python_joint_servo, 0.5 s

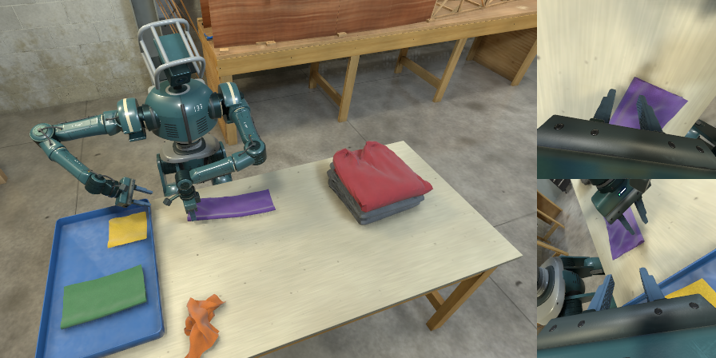R joints 56 92 -78 128 -51 50 -53, 295 -221 930, 0 76 -65, 90 -28 -33, 45. L joints 81 5 -98 94 -100 82 2, 373 -61 852, 0 0 -100, -100 -3 0, 38. Torso joints 385. Base. Camera 1320 -39 1938, -68 23 -70, 32 95 0
right.servo_j([0.977, 1.611, -1.353, 2.239, -0.895, 0.869, -0.925])
right.gripper.move(0.045)
left.servo_j([1.408, 0.084, -1.715, 1.641, -1.746, 1.428, 0.038])
left.gripper.move(0.038)
torso.move(0.385)
base.move(0.000, 0.000, 0.000)

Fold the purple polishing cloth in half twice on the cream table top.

right.servo_j([0.976, 1.611, -1.354, 2.239, -0.896, 0.868, -0.926])
left.servo_j([1.378, 0.077, -1.765, 1.877, -1.790, 1.429, 0.105])
left.gripper.move(0.031)
